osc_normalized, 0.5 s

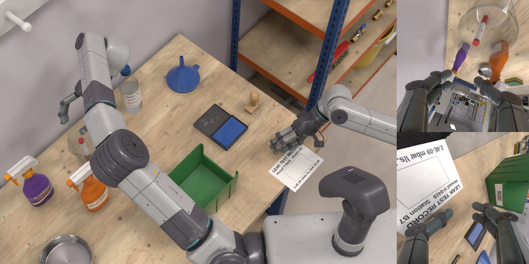R 472 58 952, -24 66 -71, -24 66 71, 34, tips 0 -27 145, 12 25 147, -12 25 147. L 488 651 1140, -48 55 -69, -50 -81 -31, 40, tips 0 29 146, 12 -28 147, -12 -28 147. Camera -355 321 2529, 50 -1 -87, -5 -100 -2

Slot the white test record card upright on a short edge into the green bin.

[-0.011, -0.466, 0.012, 0.286, 0.105, 0.000, 0.58, 0.000, 0.012, -0.002, 0.000, -0.013, -0.003, 0.000, -0.013, -0.003, -0.002, -0.002, 0.002, 0.000, 0.000, 0.000, 0.37, 0.000, 0.000, 0.000, 0.000, 0.000, 0.000, 0.000, 0.000, 0.000]
